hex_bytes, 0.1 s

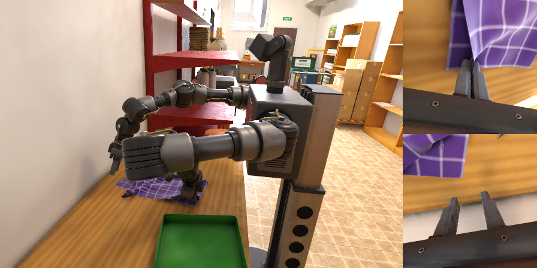R -351 531 908, -31 94 -10, 2 -10 -100, 34. L -3 589 816, 12 91 40, 31 -41 86, 2. Base. Camera 1414, 2 36 93, 100 -4 0

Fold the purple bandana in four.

86C8B47E58007D978EB02800800800800800800F97800800800
